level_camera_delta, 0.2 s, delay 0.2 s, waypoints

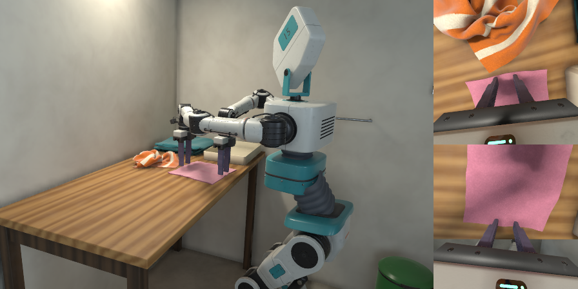R 48 461 1437, -1 100 0, 51 1 86, 43. L -142 461 1552, 0 100 0, 51 0 86, 43. Base. Camera 1290, 1 23 97, 100 -4 0

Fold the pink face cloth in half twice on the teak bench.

R500510500501501500500 L500510502501500499500 B501500500
